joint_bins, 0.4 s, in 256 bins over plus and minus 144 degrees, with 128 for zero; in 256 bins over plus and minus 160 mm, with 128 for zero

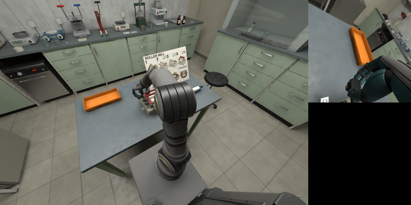R joints -13 8 -31 111 46 50 -86, 473 -23 144, 1 -3 -100, 75 66 -1, 20, tips 13 23 104, 18 57 105, 3 56 105. Torso joints 514. Base. Head -29 50. Camera 7 121 642, 56 -32 -76, -49 -87 0

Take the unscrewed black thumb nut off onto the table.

115 130 126 135 102 106 179 17 128 128 128 128 128 128 128 128 128 128 128 128 128 128 128
